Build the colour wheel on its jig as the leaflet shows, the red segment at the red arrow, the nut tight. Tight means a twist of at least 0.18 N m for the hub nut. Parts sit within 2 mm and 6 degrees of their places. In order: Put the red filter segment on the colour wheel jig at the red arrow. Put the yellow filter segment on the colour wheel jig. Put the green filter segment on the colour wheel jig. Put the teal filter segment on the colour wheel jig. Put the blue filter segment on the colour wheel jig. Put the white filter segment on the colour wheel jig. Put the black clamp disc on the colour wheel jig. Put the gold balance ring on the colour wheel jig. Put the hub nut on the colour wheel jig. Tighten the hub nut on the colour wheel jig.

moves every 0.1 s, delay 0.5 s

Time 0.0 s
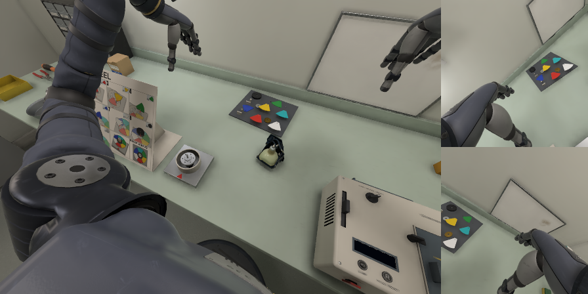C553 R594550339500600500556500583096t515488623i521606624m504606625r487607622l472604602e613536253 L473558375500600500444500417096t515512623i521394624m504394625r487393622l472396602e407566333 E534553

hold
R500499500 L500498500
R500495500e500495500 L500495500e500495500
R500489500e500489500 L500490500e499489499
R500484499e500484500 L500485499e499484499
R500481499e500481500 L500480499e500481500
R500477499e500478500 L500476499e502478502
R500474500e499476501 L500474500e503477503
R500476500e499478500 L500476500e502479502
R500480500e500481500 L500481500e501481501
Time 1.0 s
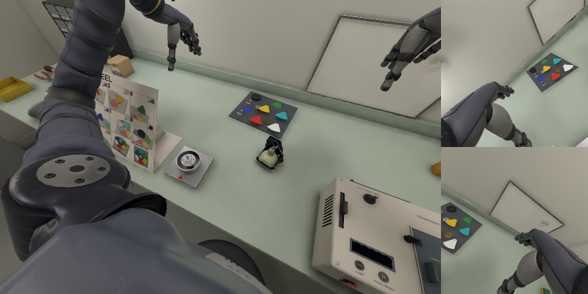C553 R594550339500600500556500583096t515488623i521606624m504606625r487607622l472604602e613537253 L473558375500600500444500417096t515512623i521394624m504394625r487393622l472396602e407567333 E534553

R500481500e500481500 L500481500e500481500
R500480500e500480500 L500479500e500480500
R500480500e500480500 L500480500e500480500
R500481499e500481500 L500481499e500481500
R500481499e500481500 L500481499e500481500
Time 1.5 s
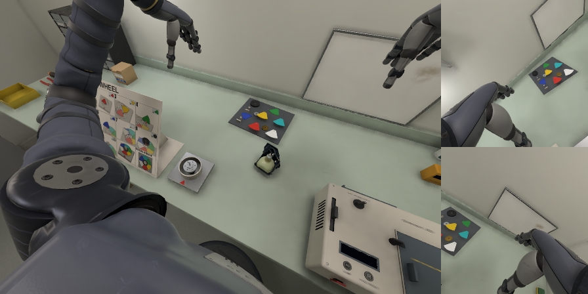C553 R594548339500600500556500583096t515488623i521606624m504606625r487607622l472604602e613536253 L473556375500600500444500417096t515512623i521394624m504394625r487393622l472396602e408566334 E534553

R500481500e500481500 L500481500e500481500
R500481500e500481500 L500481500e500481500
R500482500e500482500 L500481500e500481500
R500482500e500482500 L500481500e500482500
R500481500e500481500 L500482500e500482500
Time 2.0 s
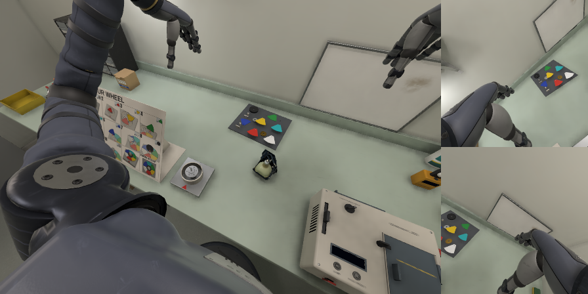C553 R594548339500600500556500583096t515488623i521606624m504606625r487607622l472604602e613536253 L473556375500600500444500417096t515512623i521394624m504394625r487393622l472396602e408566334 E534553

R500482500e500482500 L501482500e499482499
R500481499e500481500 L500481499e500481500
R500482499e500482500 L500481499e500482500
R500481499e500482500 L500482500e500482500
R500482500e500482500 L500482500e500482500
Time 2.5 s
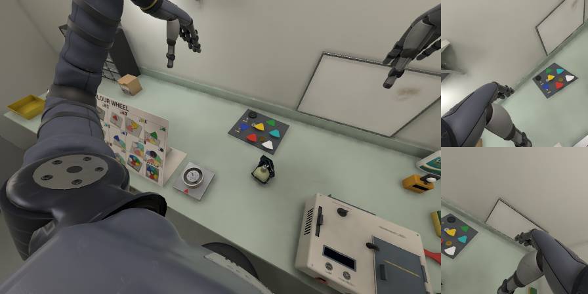C553 R594548339500600500556500583096t515488623i521606624m504606625r487607622l472604602e613536253 L473556375500600500444500417096t515512623i521394624m504394625r487393622l472396602e408566334 E534553

R500483500e500482500 L500483500e499482499
R500482500e500482500 L500482500e500482500
R500482500e500482500 L500482500e500482500
R500482500e500482500 L500482499e500482500
R500485500e501484500 L500485499e498483498
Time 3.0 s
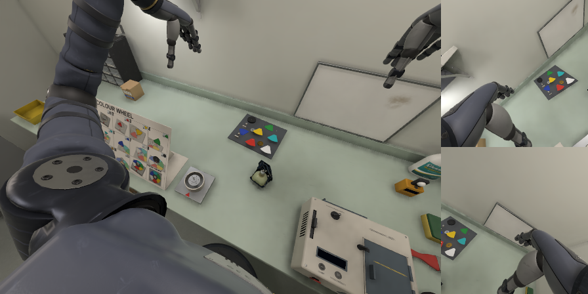C553 R594548339500600500556500583096t515488623i521606624m504606625r487607622l472604602e613536253 L473556375500600500444500417096t515512623i521394624m504394625r487393622l472396602e408566334 E534553

R500489500e502487499 L500489500e496485497
R500495499 L500495500e496491497
hold
hold
hold
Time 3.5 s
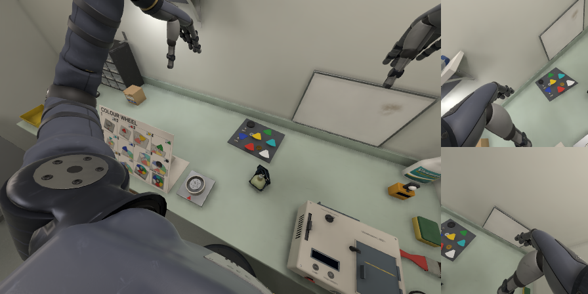C553 R594548339500600500556500583096t515488623i521606624m504606625r487607622l472604602e613536253 L473556375500600500444500417096t515512623i521394624m504394625r487393622l472396602e408566334 E534553

hold
R500499500
Lm500503500
Li498500500m500520498r500513502l500503502
Li496500500m500547483r501546492l502524507
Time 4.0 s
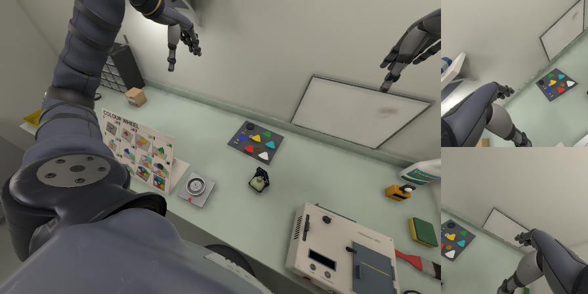C553 R594550339500600500556500583096t515488623i521606624m504606625r487607622l472604602e614536253 L473558375500600500444500417096t515512623i521394624m504394625r487393622l472396602e407566333 E534553

Li495500500m502557459r502562468l506556494
Li496500500m502541454r502551450l507562465
Lm502517466r501522455l504540454
Lr501505476l502511463
Lm500501495r501501493l501500487
Lt500499500i500505501m500500498r501500495l501499494
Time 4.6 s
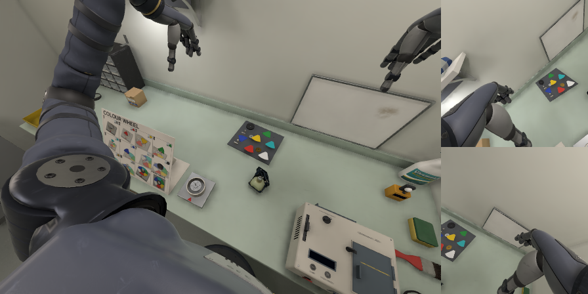C553 R594550339500600500556500583096t515488623i521606624m504606625r487607622l472604602e613536253 L473558375500600500444500417086t515512623i518395624m504428617r488423620l473410608e407566333 E534553

L508498502t500490501i500515501
L518496504500499500500t500488502i500516498e515495511
L534495507500498500500t500486499i500513493e524489517
L547495508500497500500t500488494i501513483e530485520
L555497509500497500500t500489489i500508487e542489523
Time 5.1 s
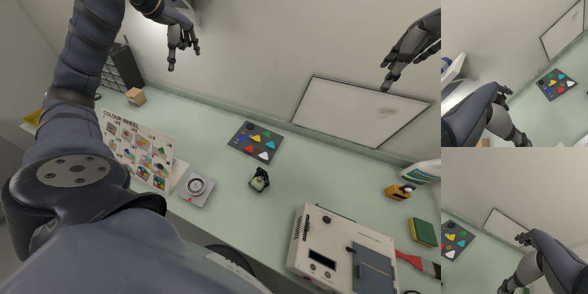C553 R594550339500600500556500583096t515488623i521606624m504606625r487607622l472604602e613536253 L473558375500600500444500417072t515512623i515395624m506457575r490460570l479462562e407566333 E534553

L557498510501496500500t501488484i500504492e546491521
L556501510501496500500t501492492i500501498e545490517
L554503510501496499500t500492500i501508496m500500498r500500498l500500499e542491513
L551513509500496499500t499500499i500501498m500500501r499500500l500500501e538499509
L547525509500496500500t499498498i500502500m501500500l500499500
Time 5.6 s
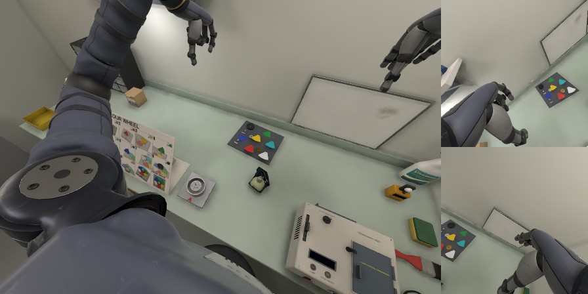C553 R594550339500600500556500583096t515488623i521606624m504606625r487607622l472604602e614536253 L489556378500600500447500415041t515494621i516419614m506456574r490460566l479461559e417562340 E534553

L540537508501497500500t500502495i499496501m500500501r500500501l500500501
L532544506501497499500
L524549505500496499500t500501498
L518551504500496499500
L515552503500496500500
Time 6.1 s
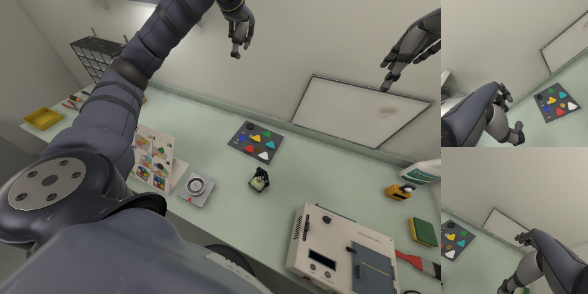C553 R594550339500600500556500583096t515488623i521606624m504606625r487607622l472604602e613536253 L518560383500600500453499412028t516483612i516425607m506456574r490460565l479461559e441558348 E534553

L514553502501496500500
L512554501501496500500
L510554501500497499500
L508554501500497499500
L506556500500496500500
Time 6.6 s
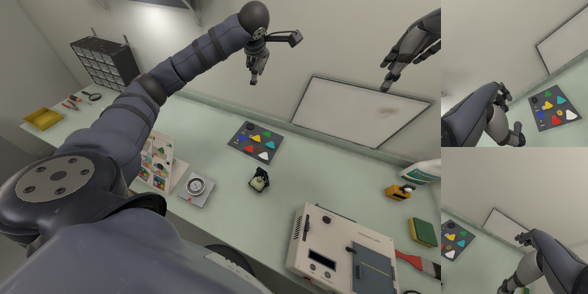C553 R594550339500600500556500583096t515488623i521606624m504606625r487607622l472604602e613536253 L533584386500600500459500409030t516484607i516422608m506456574r490460566l479461560e451568348 E534553

L506557500501496500500
L507556502501496500500
L507556502500496500500
L505555502500496500500
L503555501501497500500e508518490
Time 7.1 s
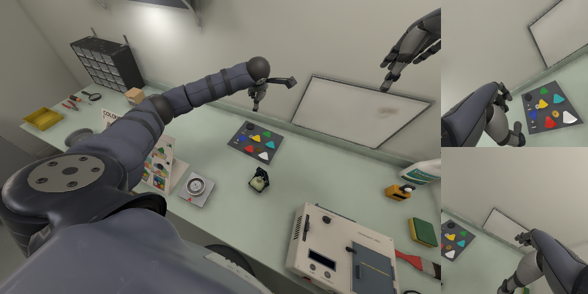C553 R594550339500600500556500583096t515488623i521606624m504606625r487607622l472604602e613536253 L539614387500600500465500406030t516484607i516422608m506456574r490460566l479461560e453581345 E534553

L502555501501497499500e510517490
L502553501500496499500
L502553499500496500500
L502549499501497500500
L501544499501497500500
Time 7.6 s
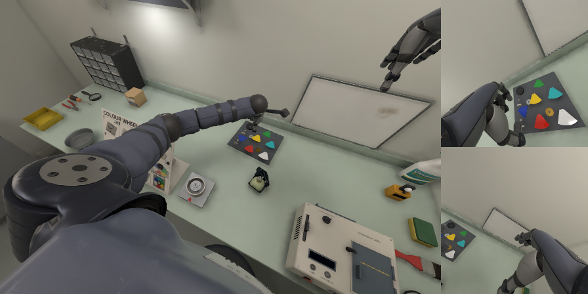C553 R594550339500600500556500583096t515488623i521606624m504606625r487607622l472604602e613536253 L542644388500600500472500404030t516484607i516422608m506456574r490460566l479461560e458594339 E534553

L500535500
L499527500500498500500
L499519501
L499512501
L500505500
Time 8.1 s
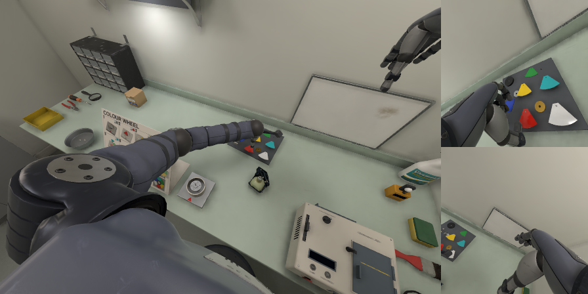C553 R594550339500600500556500583096t515488623i521606624m504606625r487607622l472604602e613536253 L543672388500600500478500402030t516484607i516422608m506456574r490460566l479461560e465603332 E534553

hold
L500500500
hold
hold
L498502500
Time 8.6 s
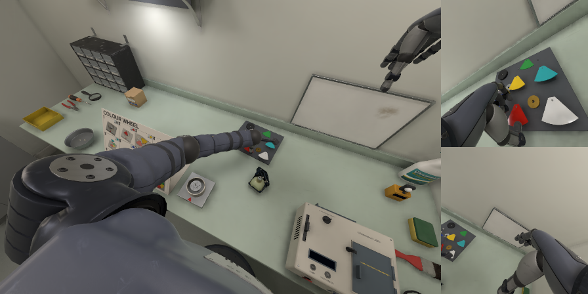C553 R594550339500600500556500583096t515488623i521606624m504606625r487607622l472604602e613536253 L543683388500600500480500402030t516484607i516422608m506456574r490460566l479461560e471607328 E534553

L496505500
L496505500
L498503500
L499501499
hold
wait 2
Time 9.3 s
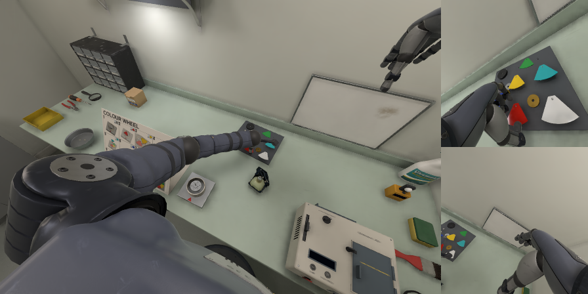C553 R594550339500600500556500583096t515488623i521606624m504606625r487607622l472604602e613536253 L542684388500600500480500402030t516484607i516422608m506456574r490460566l479461560e471607327 E534553

Lt500502502i500498502
hold
L500501499
L500503499
L500505499
L500504500
L500503500
L500502500
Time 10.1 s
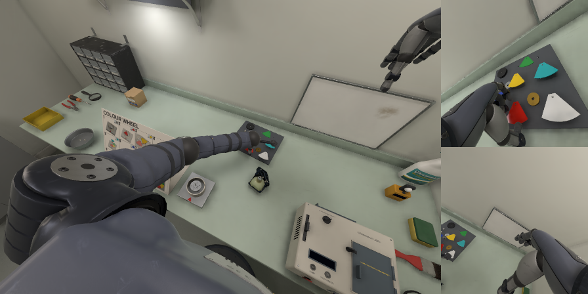C553 R594550339500600500556500583096t515488623i521606624m504606625r487607622l472604602e613536253 L541685388500600500480500402032t516485609i516420609m506456574r490460566l479461560e471608327 E534553

L500502499
hold
hold
hold
Lt500499500i500502500
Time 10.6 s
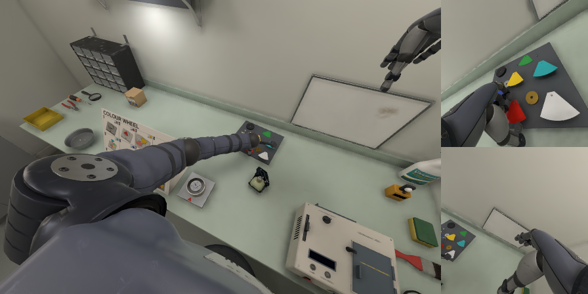C553 R594550339500600500556500583096t515488623i521606624m504606625r487607622l472604602e613536253 L541687388500600500480500402033t516486609i516420610m506456574r490460566l479461560e472608326 E534553

Lt500496499i500504499m500500498r500500498l500500498
Lt501495497i501505498m500500501r499500500l501500500
Li500499499m500500501r500500501
Lm500500501r500500501l500500501
Lt500502501i499500500
Lt500499500i501505498m500500497r500500497l500500498
Li501505498l501500497
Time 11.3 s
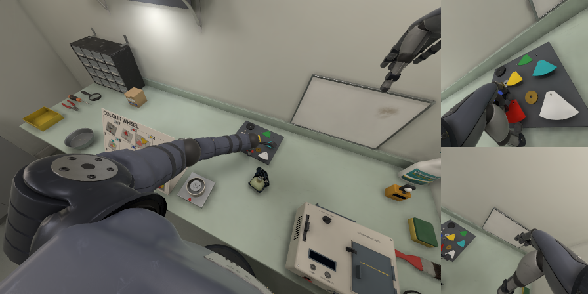C553 R594550339500600500556500583096t515488623i521606624m504606625r487607622l472604602e613536253 L541688388500600500480500402031t516485609i516421610m506456574r490460566l478461560e472608326 E534553

Lt500495499i500503499m500500501r500500501l501500500
Lt500499499i500501500m500500502r500500502l500500501
L500500500t500497499i500503500m500500499r500499500l500499500
Lm500500497r500500497l500500498
hold
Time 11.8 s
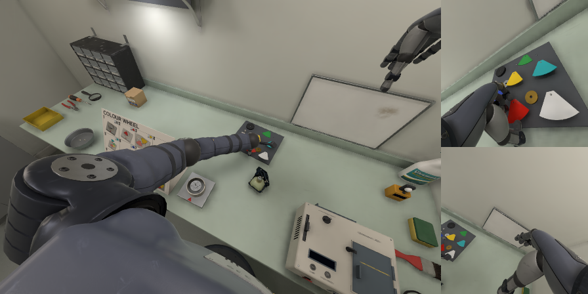C553 R594550339500600500556500583096t515488623i521606624m504606625r487607622l472604602e613536253 L541688388500600500480500402028t516482607i516423608m506456574r490460566l478461559e472608326 E534553

Lm500500497r500500497l500500498
Lm500500497r500500497l501500498
Lm500500497l501499498
hold
Lm500500498r500499498l500499498
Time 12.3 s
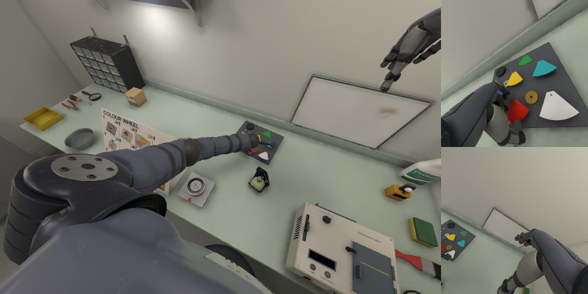C553 R594550339500600500556500583096t515488623i521606624m504606625r487607622l472604602e613536253 L541688388500600500480500402026t516481606i516424607m506456573r490459565l479461558e472608326 E534553

hold
L500500500
L500499500
L500497500
L500495500e496497504
L499494500e495496505
L499493501
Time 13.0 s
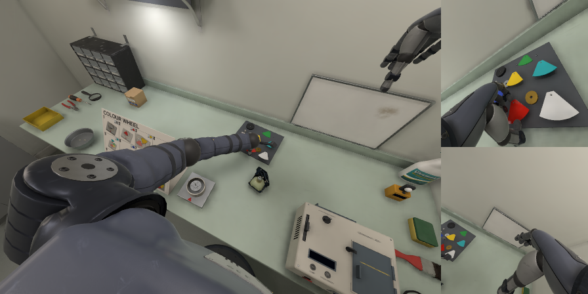C553 R594550339500600500556500583096t515488623i521606624m504606625r487607622l472604602e613536253 L541688388500600500480500402026t516481606i516424608m506456567r490459559l479460554e472608326 E534553

L500495500
hold
hold
hold
L499500500500504499500
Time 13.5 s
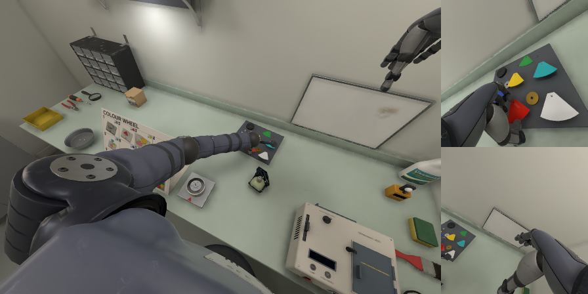C553 R594550339500600500556500583096t515488623i521606624m504606625r487607622l472604602e613536253 L541686388500600500480500402026t516481606i516424608m506456567r490459559l479460553e470607328 E534553

L499500501500508498500
L497501501500512498500
L497502501500515497500
L498502501499515497500
L499501501499513497500
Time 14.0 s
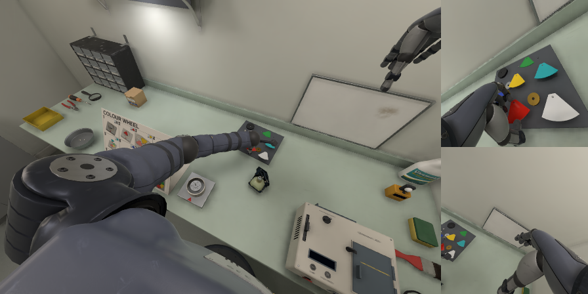C553 R594550339500600500556500583096t515488623i521606624m504606625r487607622l472604602e613536253 L541684388500600500480500402026t516481606i516424608m506456567r490459559l479460553e470607328 E534553

L499501501500511498500
L499502501500509498500
L499501500500506498500
L499500500500503499500
L499500500
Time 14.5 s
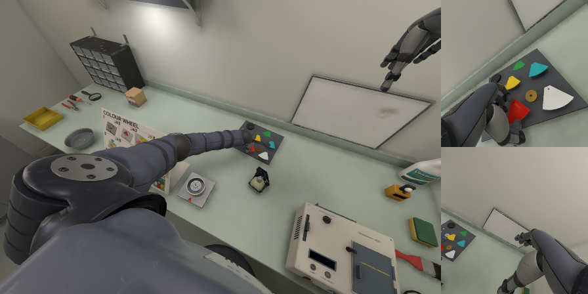C553 R594550339500600500556500583096t515488623i521606624m504606625r487607622l472604602e614536253 L541685388504600499457501410026t516481606i516424608m506456567r490459559l479460553e464606330 E534553

hold
hold
L499500500
L498500500
hold
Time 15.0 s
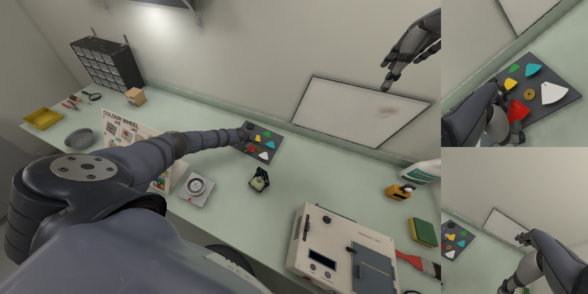C553 R594550339500600500556500583096t515488623i521606624m504606625r487607622l472604602e613536253 L540686389506600498447502415026t516481606i516424608m506456567r490459559l479460553e461605331 E534553

hold
L500501499
L500503499
Lt500497500i500504498
L500502500
L500501500
